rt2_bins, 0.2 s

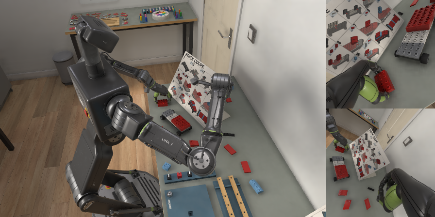R 444 -266 322, 0 0 -100, 77 64 0, 0, tips 17 41 106, 20 50 107, 6 44 64, -10 43 57, -22 42 52. L 419 186 20, 0 0 -100, -88 47 0, 57, tips 15 -11 125, 24 -83 125, 6 -83 125, -10 -41 58, -21 -40 53. Base. Camera -157 -867 1061, 35 65 -68, 85 -52 -5

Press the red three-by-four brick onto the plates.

0 128 128 128 128 128 128 255 128 128 128 128 128 128 128 128 128 128 128 128 128 128 128 128 128 128 128 128 128 143 128 128 128 128 128 128 128 128 128 128 128 128 128 127 127 128 128 128
